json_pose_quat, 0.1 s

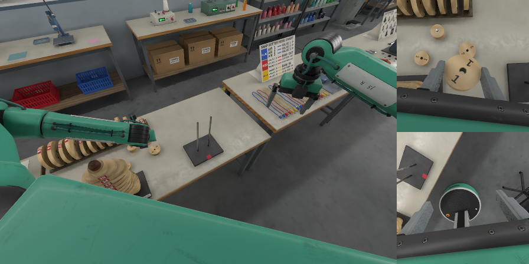R 611 -209 1234, 0 0 -100, -9 -100 0, 110. L 484 368 1010, 41 33 -85, 51 -85 -8, 61. Base. Camera 128 17 1637, 59 13 -80, 22 -98 0
{"right": {"position": [0.611, -0.209, 1.234], "rotation": [0.002, -0.999, 0.043, 0.002], "gripper": 0.110}, "left": {"position": [0.484, 0.368, 1.010], "rotation": [0.110, -0.930, -0.247, -0.248], "gripper": 0.061}, "base": [0.000, 0.000, 0.000]}

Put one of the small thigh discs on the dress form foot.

{"left": {"position": [0.494, 0.312, 1.024], "rotation": [0.103, -0.925, -0.241, -0.273], "gripper": 0.051}}
